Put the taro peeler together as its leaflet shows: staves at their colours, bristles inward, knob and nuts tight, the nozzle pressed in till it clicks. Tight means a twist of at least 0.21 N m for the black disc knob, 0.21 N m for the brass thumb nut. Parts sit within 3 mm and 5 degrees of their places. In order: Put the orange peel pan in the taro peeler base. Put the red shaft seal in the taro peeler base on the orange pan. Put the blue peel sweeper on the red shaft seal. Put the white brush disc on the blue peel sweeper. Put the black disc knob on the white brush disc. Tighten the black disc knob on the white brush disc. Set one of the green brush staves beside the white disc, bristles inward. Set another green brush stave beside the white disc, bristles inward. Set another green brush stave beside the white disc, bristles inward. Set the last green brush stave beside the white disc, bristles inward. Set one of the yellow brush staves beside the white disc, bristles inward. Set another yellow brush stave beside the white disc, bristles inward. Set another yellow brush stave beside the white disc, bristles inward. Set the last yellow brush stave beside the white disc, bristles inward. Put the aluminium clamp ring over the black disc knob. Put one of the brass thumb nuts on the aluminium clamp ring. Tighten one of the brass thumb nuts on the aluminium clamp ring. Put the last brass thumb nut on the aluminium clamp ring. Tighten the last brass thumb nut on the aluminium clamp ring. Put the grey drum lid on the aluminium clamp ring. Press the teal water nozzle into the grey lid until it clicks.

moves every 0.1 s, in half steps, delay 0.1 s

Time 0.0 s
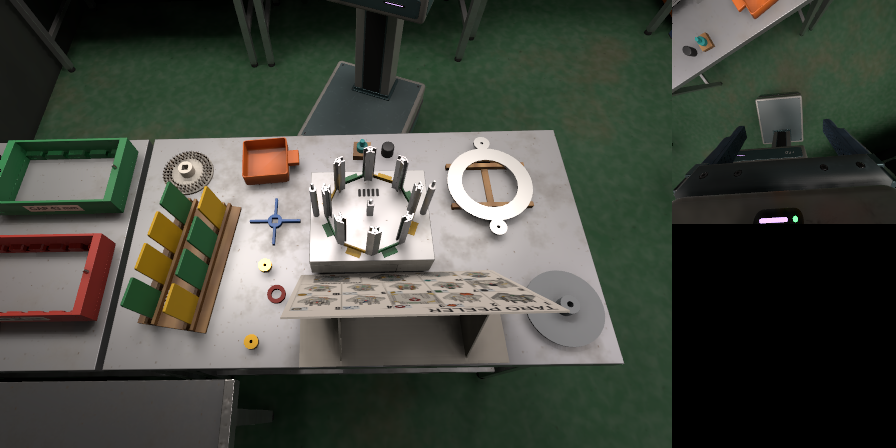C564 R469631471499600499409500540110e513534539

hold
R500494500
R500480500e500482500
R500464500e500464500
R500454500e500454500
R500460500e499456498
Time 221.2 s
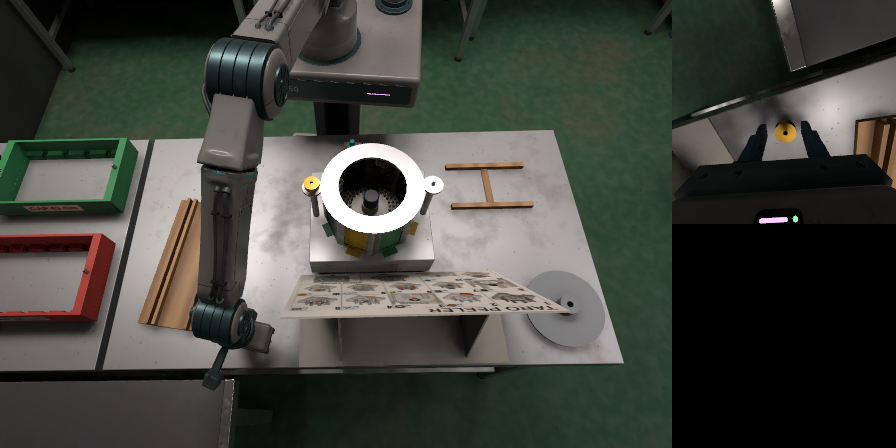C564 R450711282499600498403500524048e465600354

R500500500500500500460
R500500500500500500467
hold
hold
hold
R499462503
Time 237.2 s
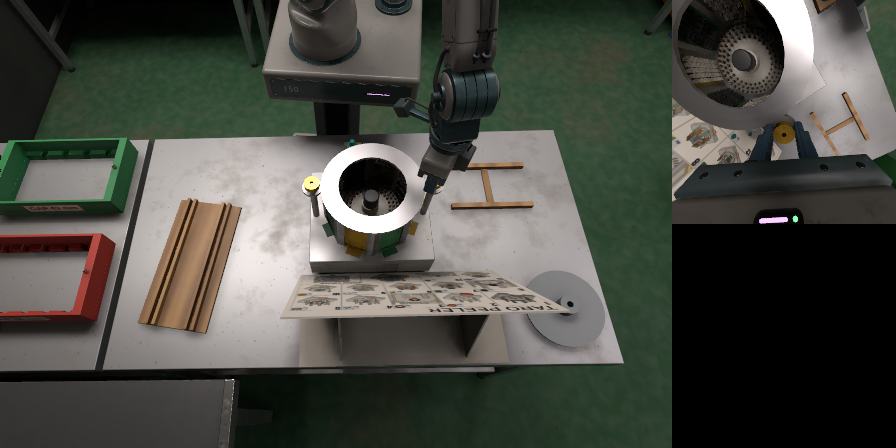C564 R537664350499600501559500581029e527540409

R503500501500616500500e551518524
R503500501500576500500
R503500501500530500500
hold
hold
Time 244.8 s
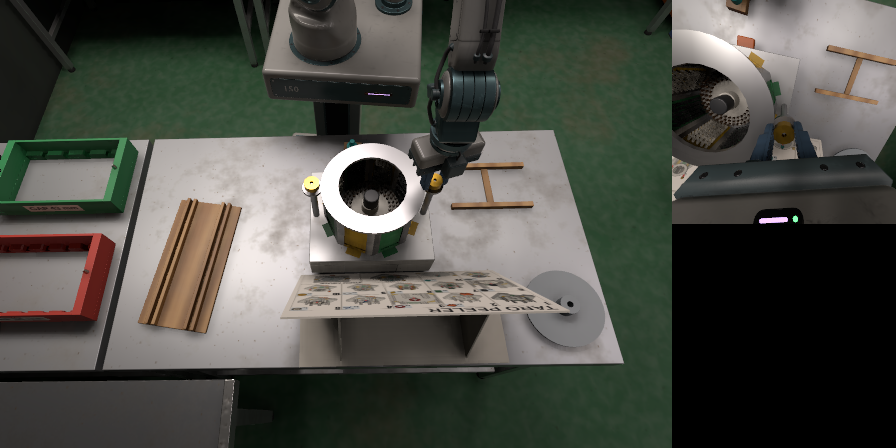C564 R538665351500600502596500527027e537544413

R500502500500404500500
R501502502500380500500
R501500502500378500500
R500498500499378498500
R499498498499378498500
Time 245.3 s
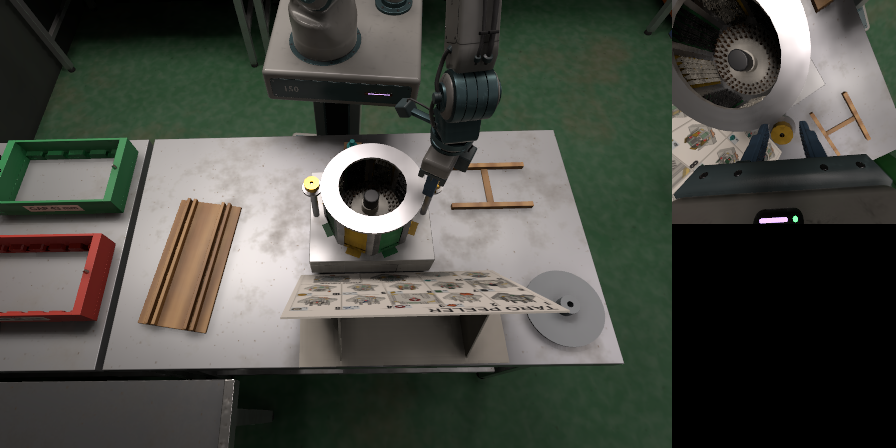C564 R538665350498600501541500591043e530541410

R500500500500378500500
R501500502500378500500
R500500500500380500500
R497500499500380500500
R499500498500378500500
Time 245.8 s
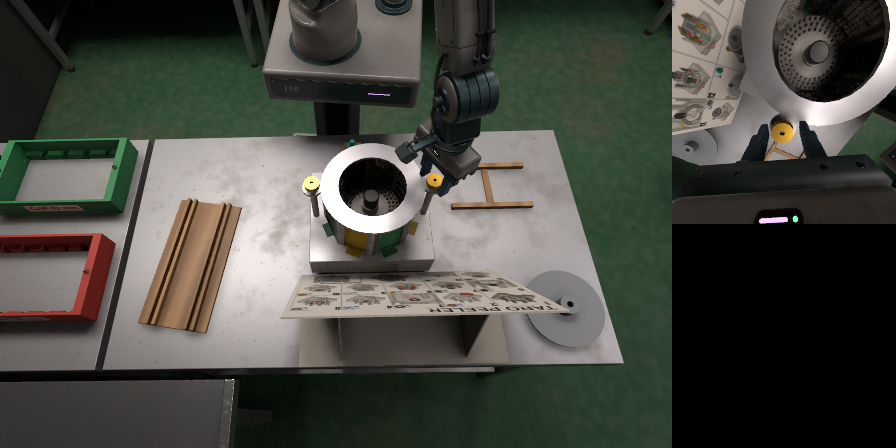C564 R539665348498600499438500579043e521539405

R500498500500378500500
R500498500500380500500
R500500500501380502500
R500500500501378502500
R500500500500378500500
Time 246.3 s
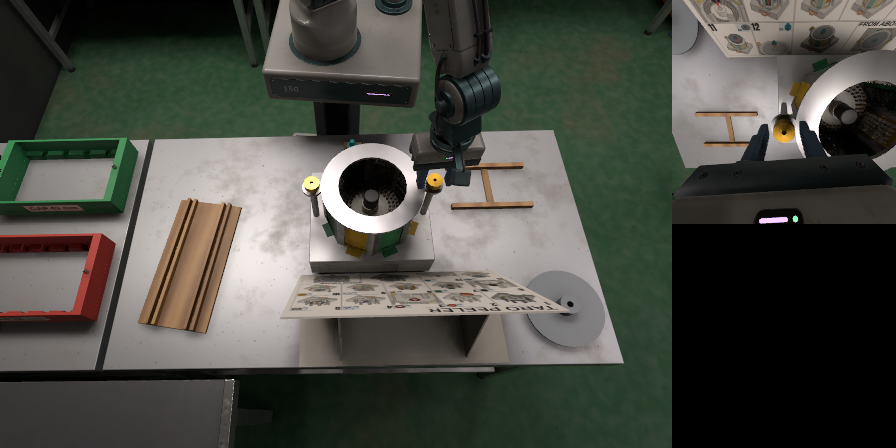C564 R542665348499600498402499482043e513539401

R498500501502378499500
R498500501500378500500
R500500500500380500500
R500500500500380500500
R500500500500378500500
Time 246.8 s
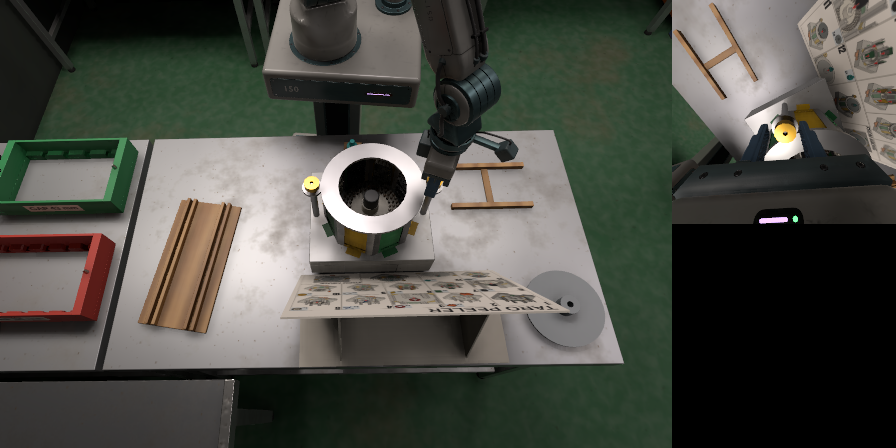C564 R542665351502600499471499404043e504539396

R500500500500378500500
R500500500500378500500
R500500500500380500500
R500500500500380500500
R499502503500378500500
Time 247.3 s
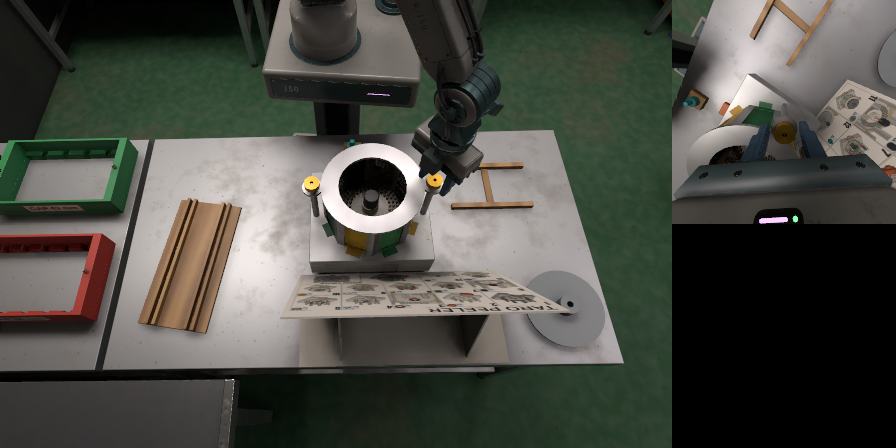C564 R540665352502600501572499430043e496541391

R498500501500378500500
R498500501500378500500e467514480
R500500500500380500500
R498500501500386500500
R497500499500420500500
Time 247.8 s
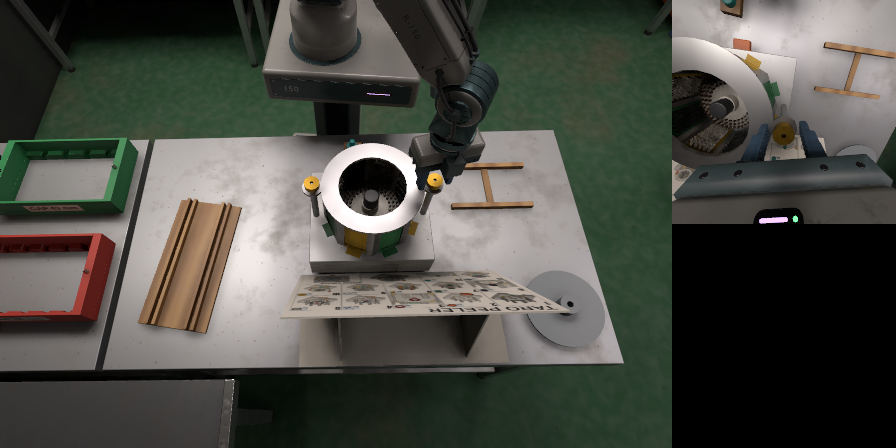C564 R538665351500600502595500531043e487545385

R500500500500468500474
R502500499500532500500
R502500499500586500500
R502500499500612500500
R502498499500618500500
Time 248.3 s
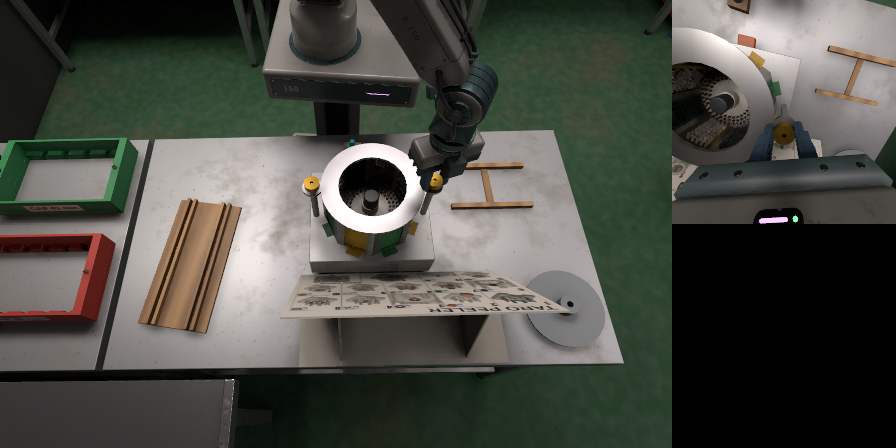C564 R538665351500600502598500518028e486545385

R500498500500618500500
R500498500500616500500
R498498501500616500500
R498498501500616500500
R498498501500618500500
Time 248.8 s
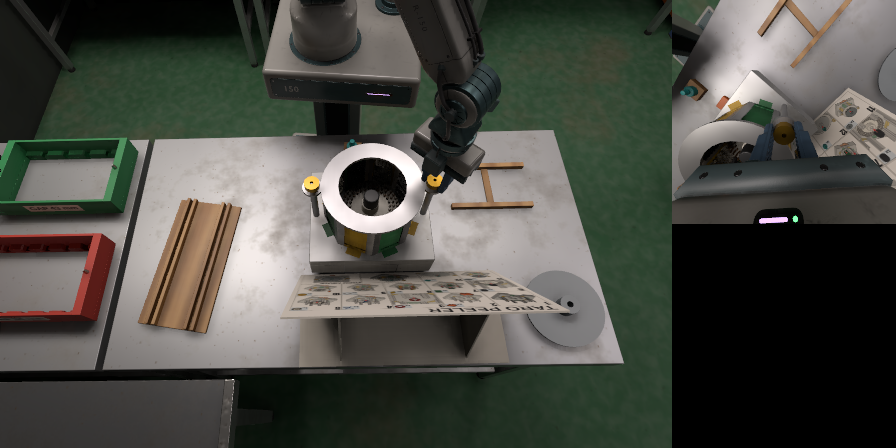C564 R541665352502600501565500424028e495541390

R497500503500618500500
R497500503500616500500
R495500504501616502500
R498500505501616502500
R499500504501616502500
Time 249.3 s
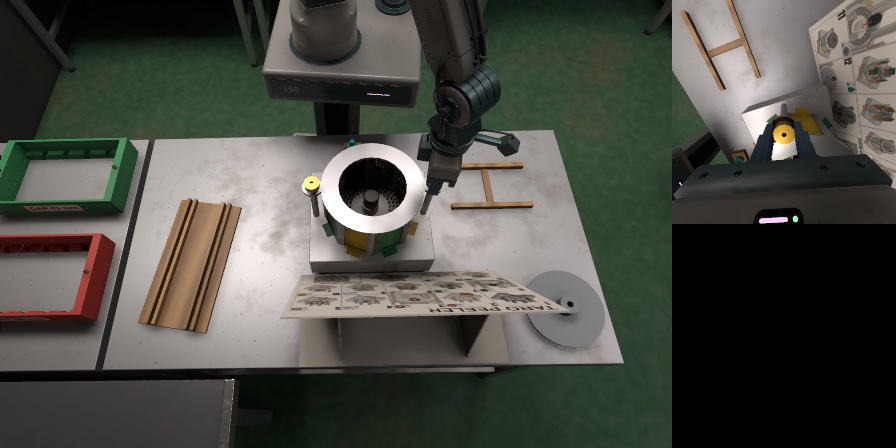C564 R542665350502600499466499406027e503539395

R499500504501616502500
R499498504500616500500
R499498504500618500500
R499498504500618500500
R499498504502616499500
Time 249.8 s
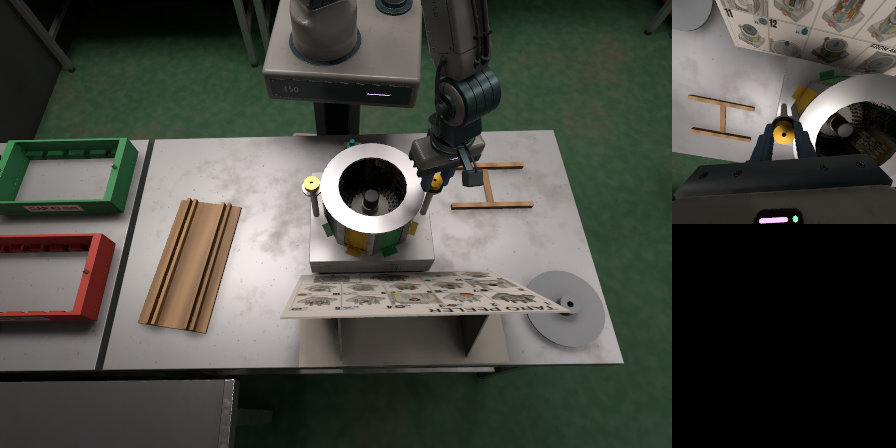C564 R542665348500600498402499483027e511539399

R500500506502616499500
R499500504500618500500
R501500504500618500500
R501500504500616500500
R502500506500612500500
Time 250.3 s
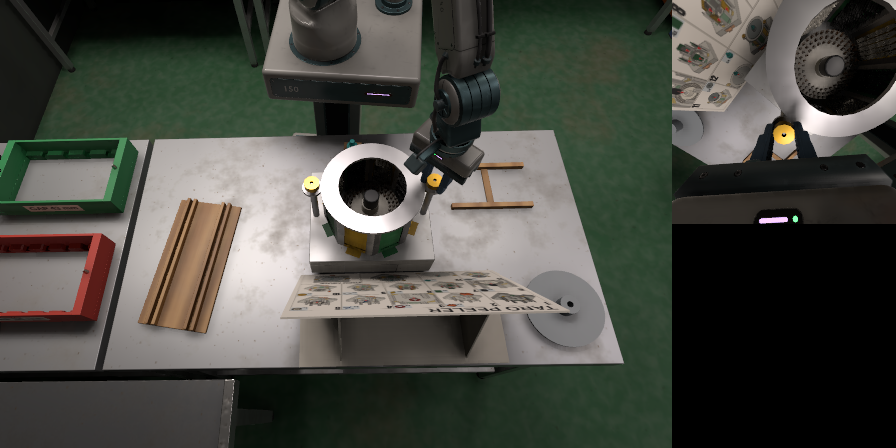C564 R539665347498600499435499576027e519539403

R502500506500588500500
R502500506499558498500
R502500506499542498500
R502500506500540500500
R502500506500540500500
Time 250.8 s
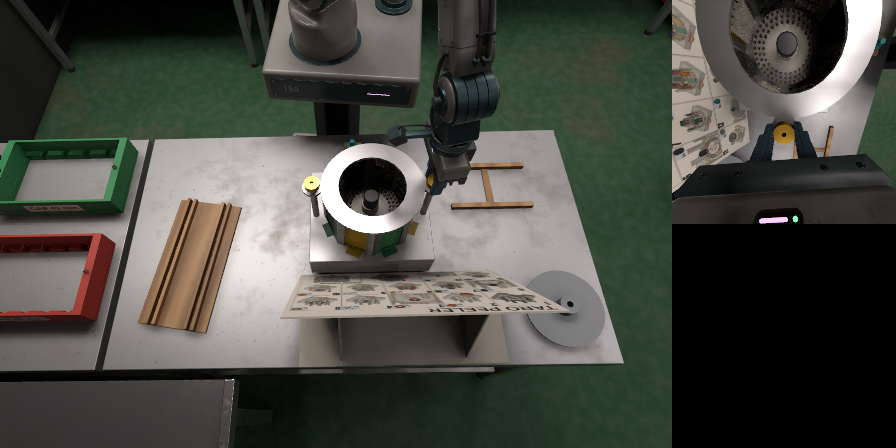C564 R538665348498600500492500600027e524540406

R502500506500538500500
R502500506500534500500
R502500506500530500500
R502500506500530500500
R504500505500530500500
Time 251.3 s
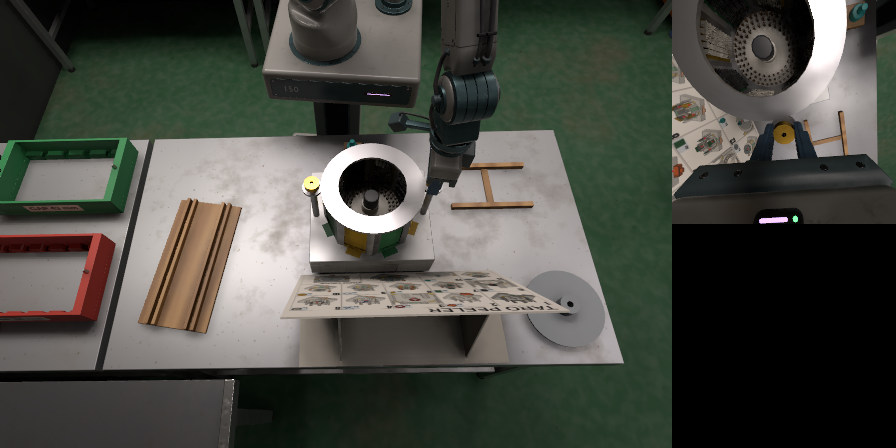C564 R538665348498600501523500597027e526540408

R504500505500530500500
R501500502500496500500
hold
hold
hold
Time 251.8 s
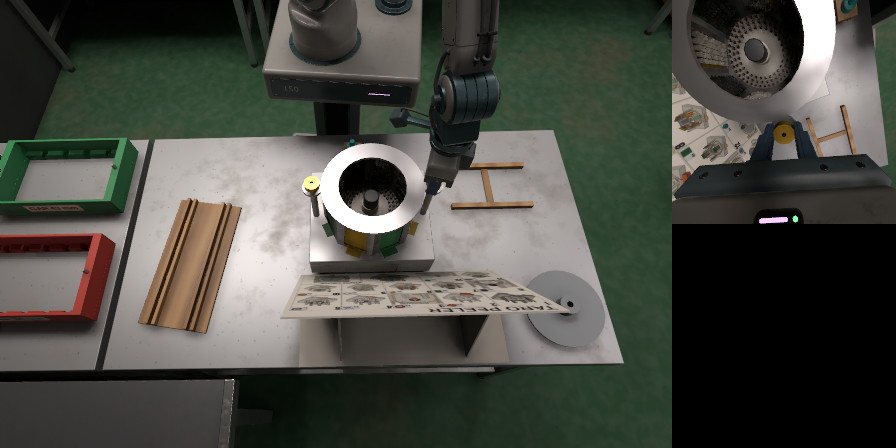C564 R538665349498600501530500595027e527541408

hold
R501500502500516500500
R501498502500532500500
R503498501500530500500
hold
hold
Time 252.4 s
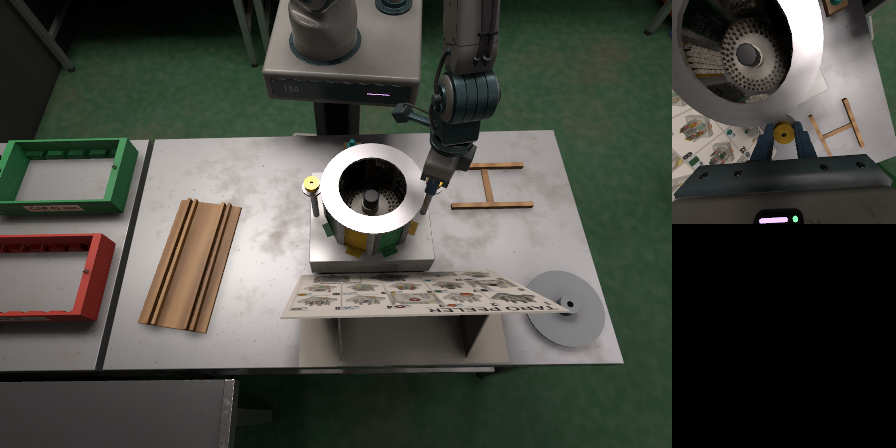C564 R538665349498600501543500591027e529541409

hold
R500500500500500500500
hold
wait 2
R500500500500500500519
hold
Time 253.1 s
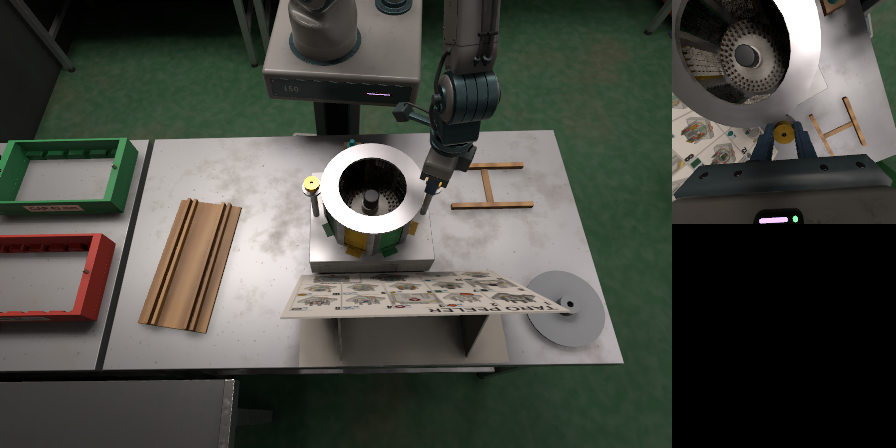C564 R538665349498600501544500590030e529541408

hold
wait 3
R499474503500502500500
R497450503
R497444503500502500500
R498458501
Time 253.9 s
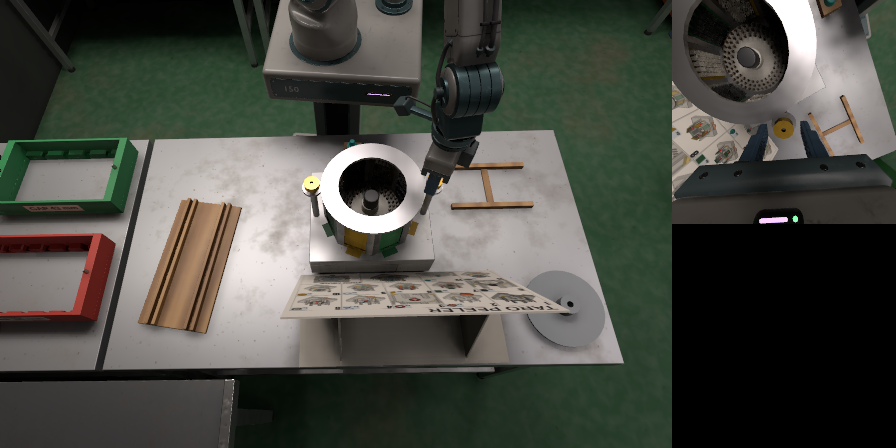C564 R537660349498600501544500590046e527539411

R501478497
hold
R500498500
hold
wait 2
B504500503
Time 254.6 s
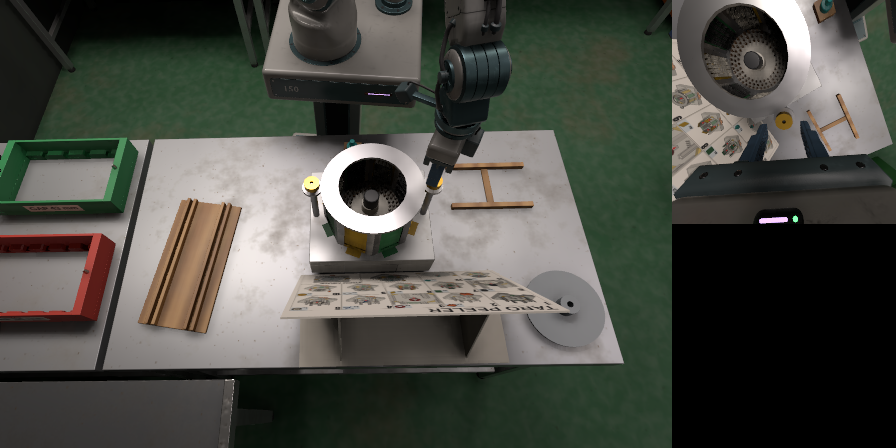C564 R537654349498600501545500589046e525537414

B516500509
B529500515
B535500512
B528500505
hold
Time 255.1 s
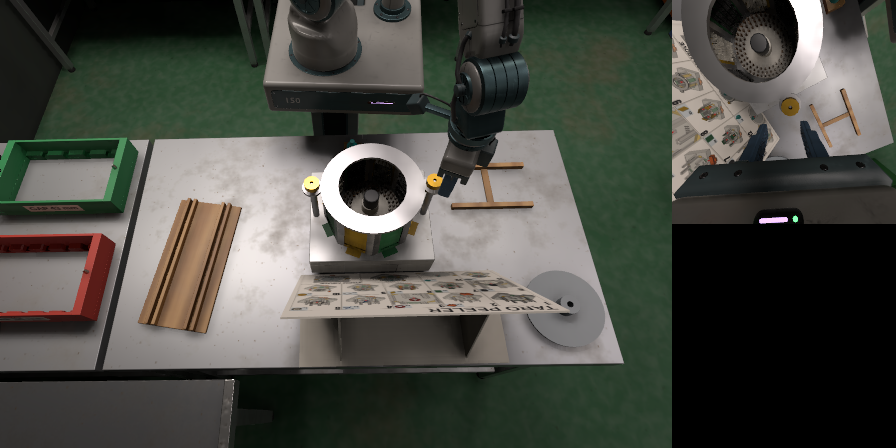C564 R542655342498600501540500591046e526537406

hold
hold
hold
hold
hold
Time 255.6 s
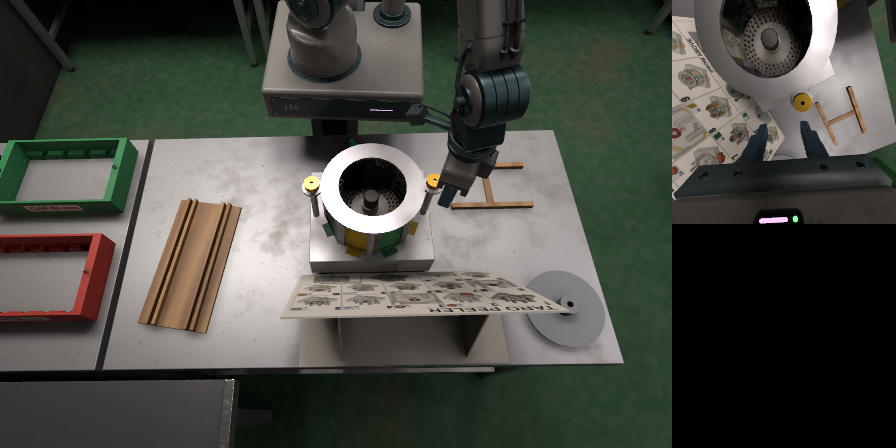C564 R541655339498600501541500591046e525537403

hold
hold
hold
hold
R524516485500472500510
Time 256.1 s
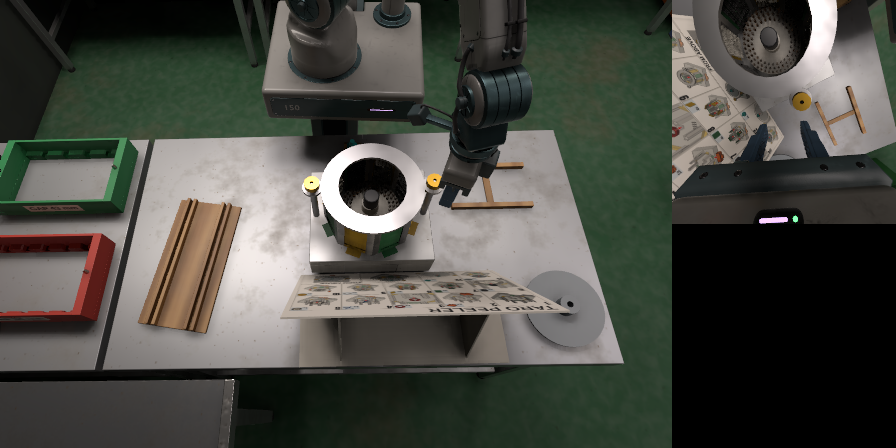C564 R542655339498600501540500591046e526537403

R552532468497442499500
R576544453497422499500
R588546444496412499500
R593552440496408499500
R595558440496406499500
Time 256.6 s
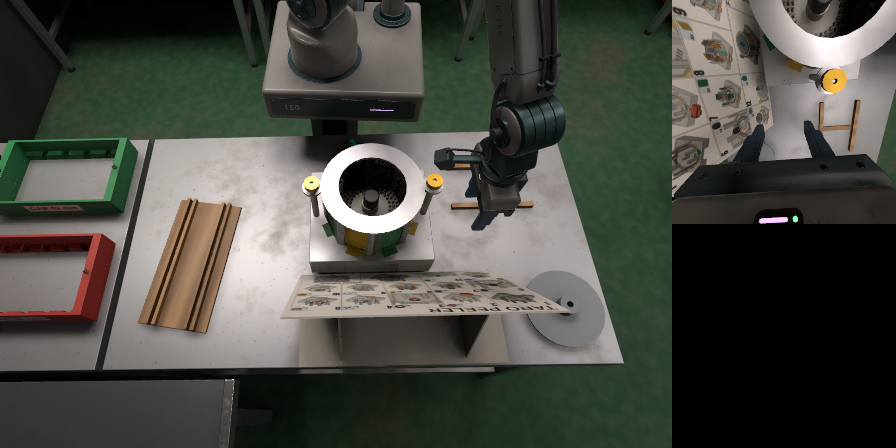C564 R556662329498600498491501600056e533545393

R595560444494406500500
R595558446494406500500
R593556447494408502500
R589554446494408502500
R586552449492408503500
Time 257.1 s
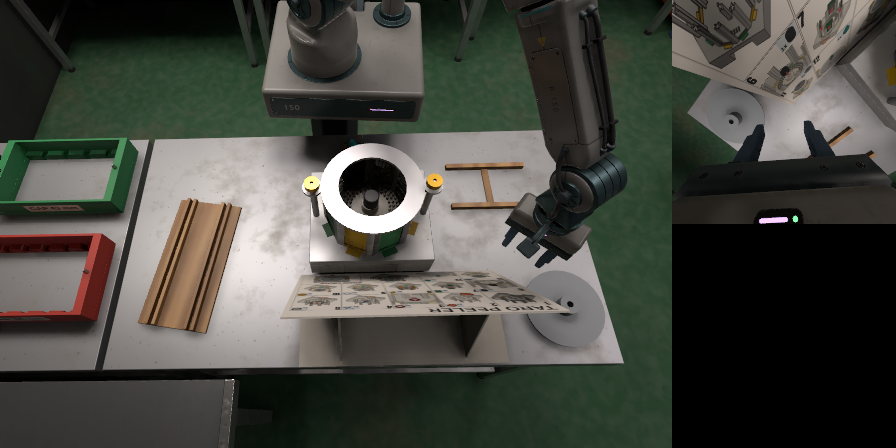C564 R582677314500600494420504560056e542564377

R585548452492408503500
R585550452493408505500
R582550451493414505500
R567544461492432503500
R548532474494454502500
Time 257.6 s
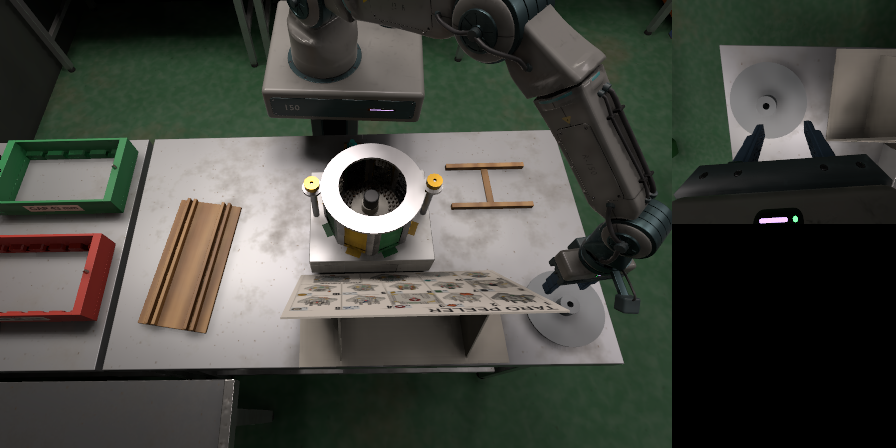C564 R606690302503599490401501483056e549589365

R525516487496476501500
hold
hold
R500500500499500498500
R500500500
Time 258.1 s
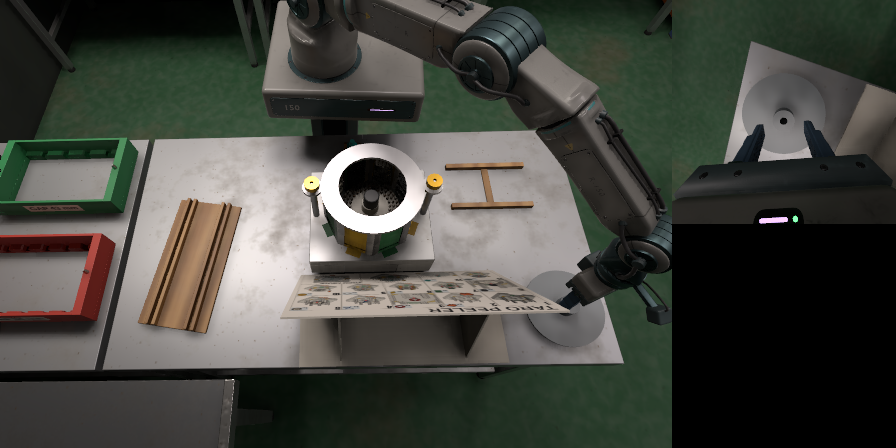C564 R612695299504599488407499462056e551600363

hold
hold
hold
hold
R501532497
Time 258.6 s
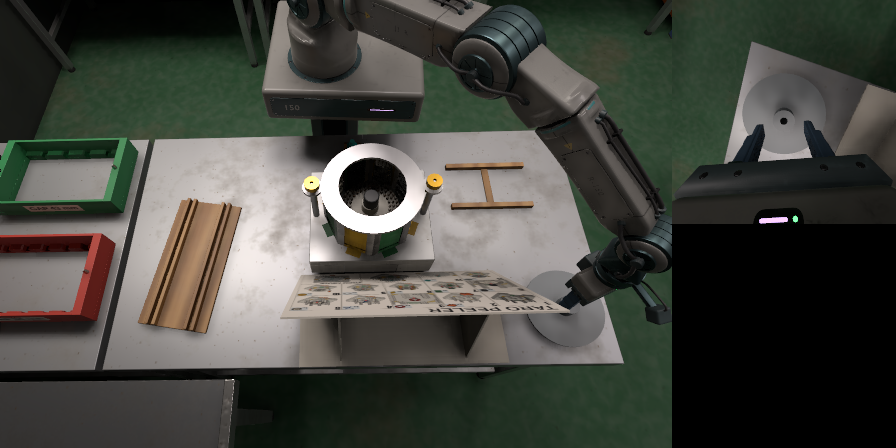C564 R612695299505599488407500462056e551600363

R501564497
R501572497
R503548497500500500500
R501524497
hold
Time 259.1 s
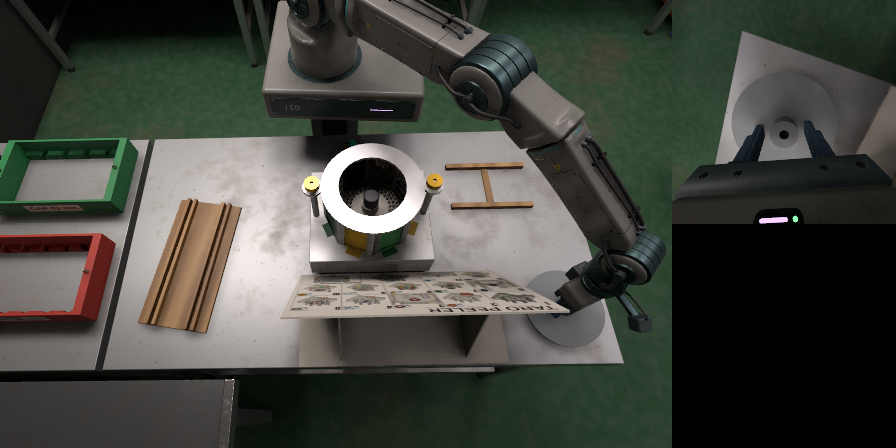C564 R613707298504599489407500462056e552610362

hold
R498500501500500500460
R500500500500500500460
R500500500500500500460
R500500500500500500490
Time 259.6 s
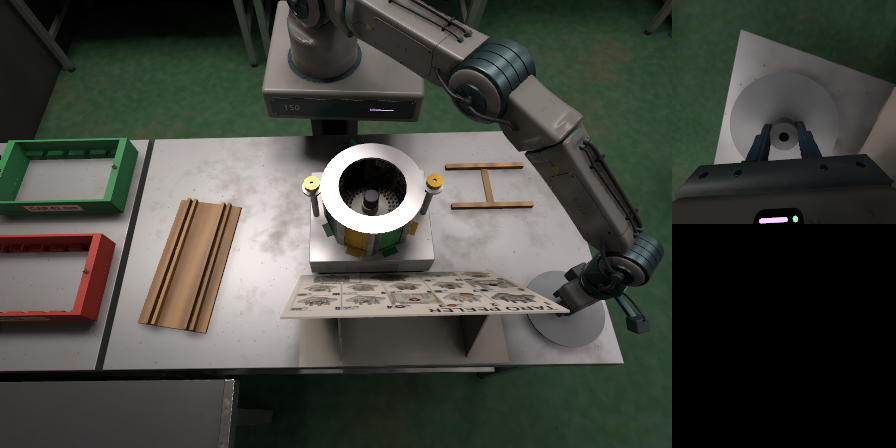C564 R613708298504599488407500462035e552612362

R500500500500500500490
R500500500500500500490
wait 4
R498462501
R500422500
R501384497
R498374501
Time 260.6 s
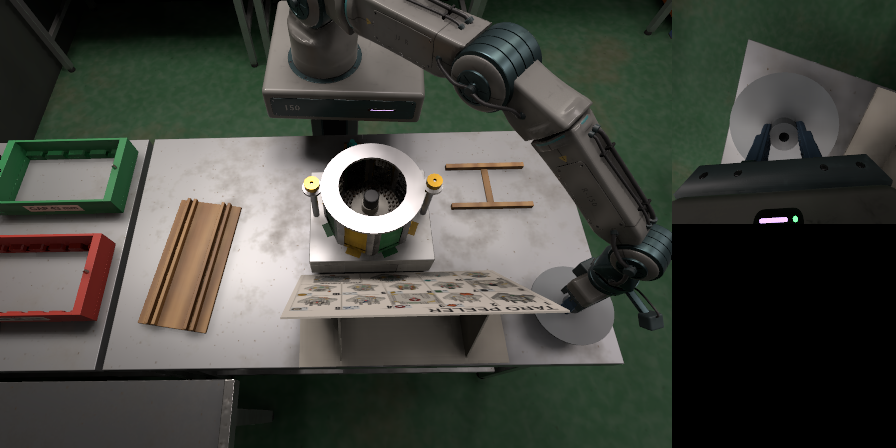C564 R613698298504599488407500462035e552606362

R491362505
R478358515
R458364524
R439376531
R420394538500502500500
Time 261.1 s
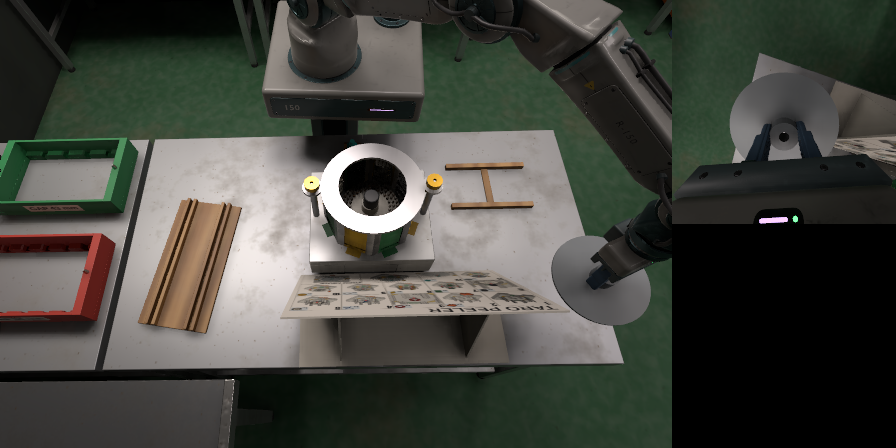C564 R607664301505599488408500462035e546579367

R408408544
R399426550501502502500
R393438552503502501500
R388454556
R383466560
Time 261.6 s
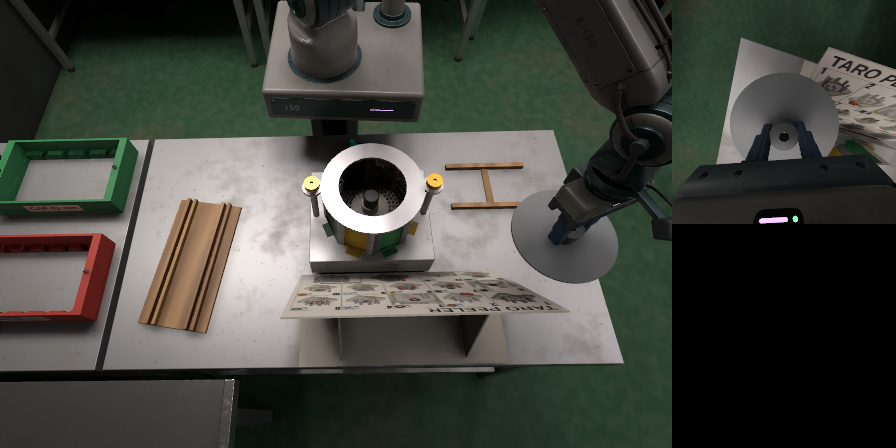C564 R583643313505599488407500463035e528550380

R377478564501502502500
R373486566501504502500
R371496562
R373504559500502500500
R375512559
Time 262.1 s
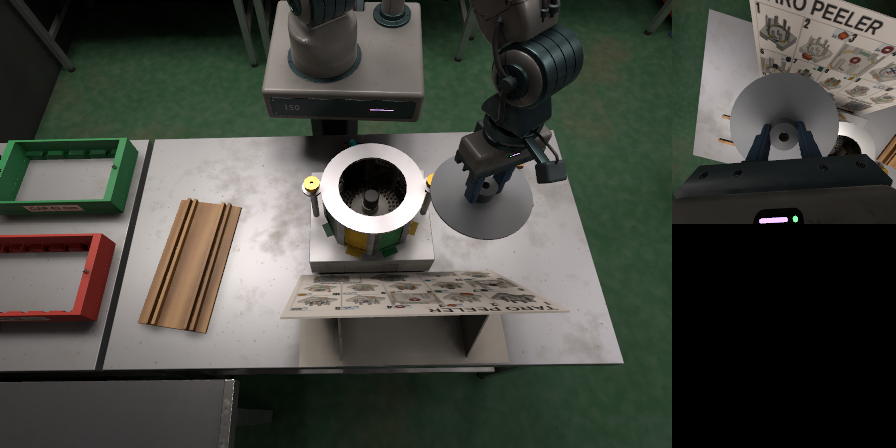C564 R551639329504599488406500465035e508533397

R376520558
R379532559501502502500
R385544557
R405558550
R429566539502502499500
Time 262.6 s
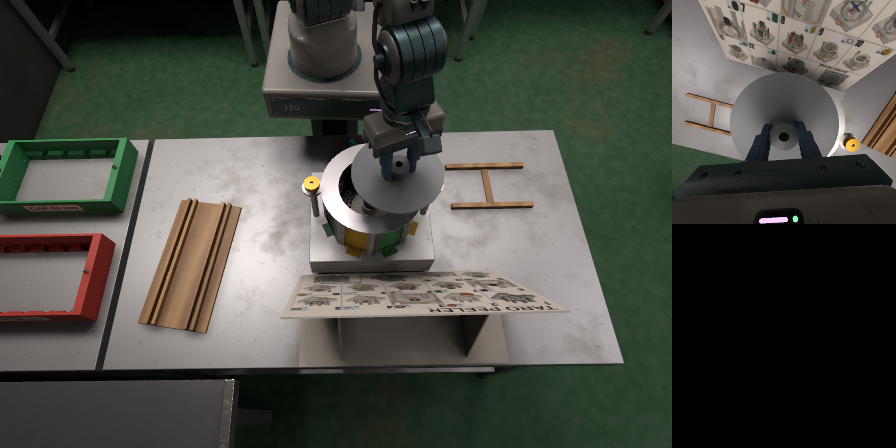C564 R520647344504599487406499466035e495527411

R463564520
R486550507
R498528501
hold
hold
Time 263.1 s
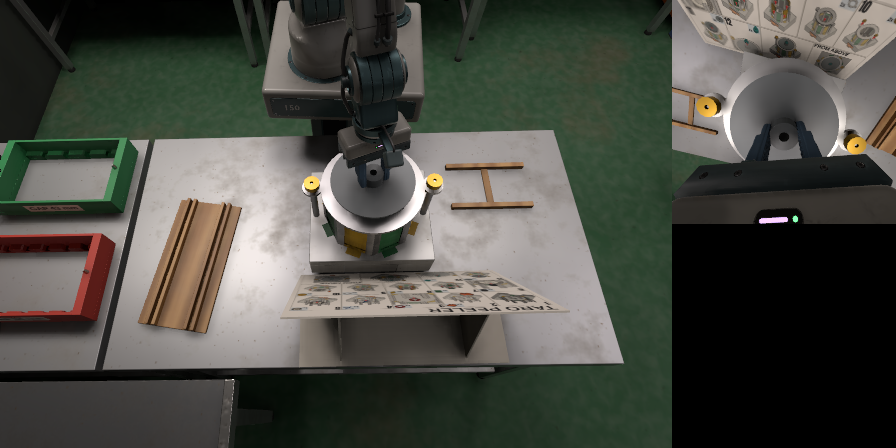C564 R513660348504599488406500467035e495528404

hold
hold
hold
R502498499
hold
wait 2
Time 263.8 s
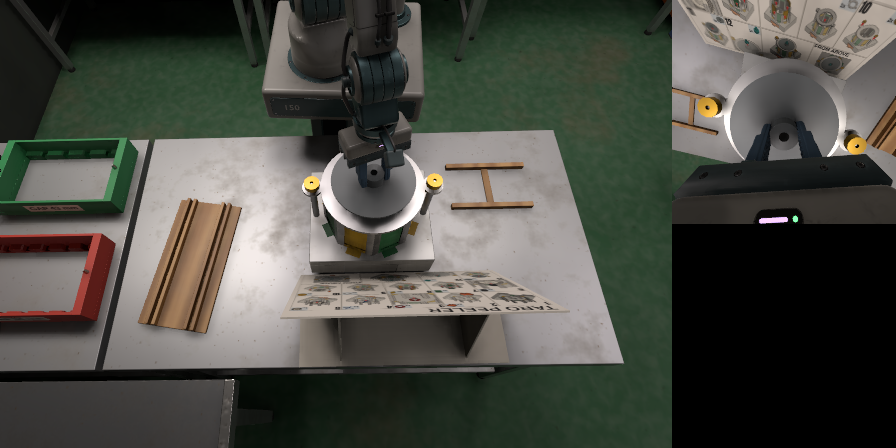C564 R513660348504599488406500467035e495529404

hold
R499502498
R501506496498500501500
R501508496
R499508498
R498506501
R498508501
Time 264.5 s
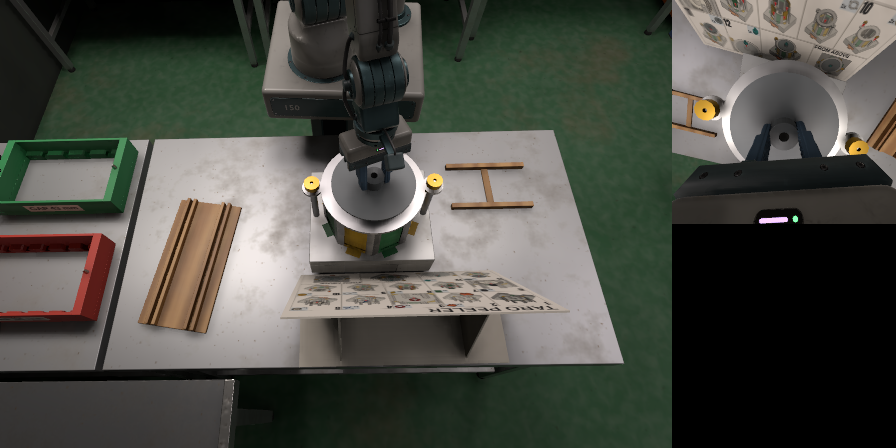C564 R513661347504599487406500467035e496529402

R500508500
R500510500
R500510500
R500508500
R500498500
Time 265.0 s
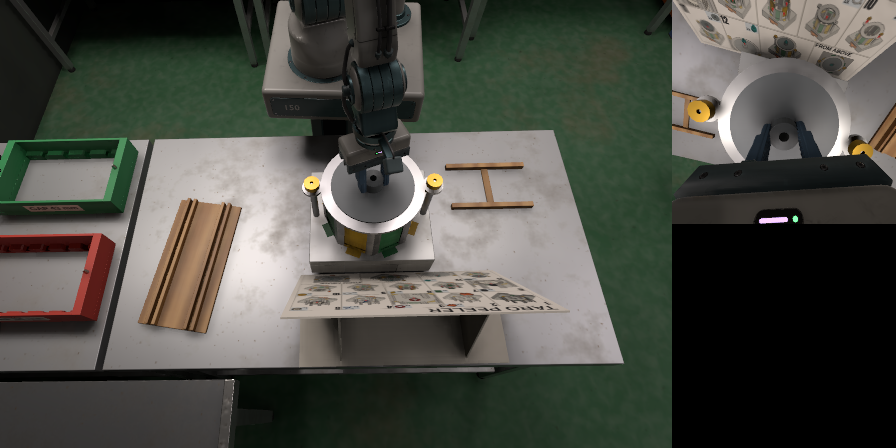C564 R513664347504599488406500467035e496530400

R500498500
hold
hold
hold
hold
R500500500500500500519
